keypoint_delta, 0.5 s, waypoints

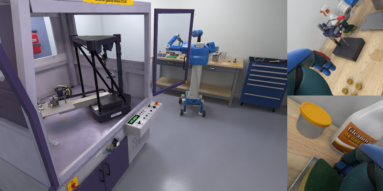R 1299 866 3802, -6 100 6, 73 0 69, 39, tips 16 18 125, 21 71 126, 4 71 126. L 740 591 3603, 0 100 0, -80 0 -59, 96, tips 15 9 124, 21 -103 125, 4 -102 125. Base. Camera 1075, 0 43 90, 100 1 0

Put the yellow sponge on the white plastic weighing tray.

R500500500474500474527500525t500485499i500520499m500522498 L500500500t500499501i500500500m500500500 B500500500
